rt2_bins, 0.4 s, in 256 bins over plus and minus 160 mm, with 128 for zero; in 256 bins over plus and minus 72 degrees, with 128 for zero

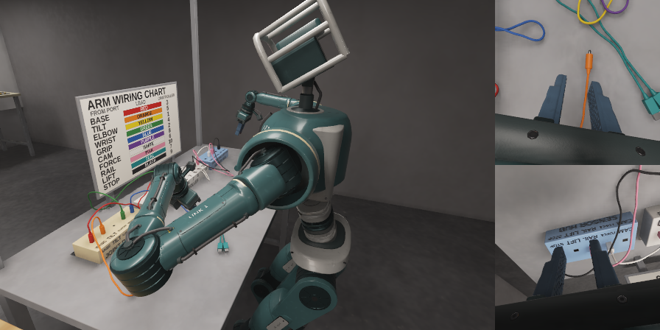R 446 -581 193, 34 0 -94, 0 100 0, 30. L 362 78 112, 4 -56 -83, -95 25 -21, 28. Base. Camera -63 753 598, 30 -87 -39, -94 -33 3

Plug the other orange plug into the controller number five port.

0 128 128 128 128 128 128 186 120 109 101 122 148 137 191 128 128 128
